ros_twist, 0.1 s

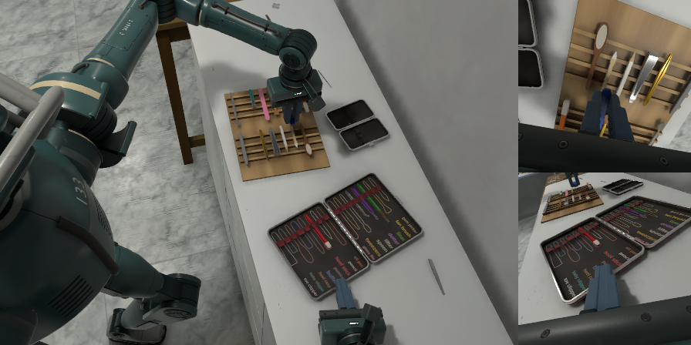R 536 100 818, -19 90 -39, 98 21 1, 0. L 390 474 848, 0 0 -100, -91 -43 0, 11. Base. Camera 422 -244 1747, -8 52 -85, 99 16 1

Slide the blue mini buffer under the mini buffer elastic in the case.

right_twist: {linear: {x: 0.000, y: 0.000, z: 0.000}, angular: {x: 0.00, y: 0.00, z: 0.00}}
right_gripper: {position: 0.000}
left_twist: {linear: {x: 0.071, y: -0.223, z: -0.005}, angular: {x: -0.03, y: 0.04, z: 0.20}}
left_gripper: {position: 0.000}
cmd_vel: {linear: {x: 0.000, y: 0.000}, angular: {z: 0.00}}
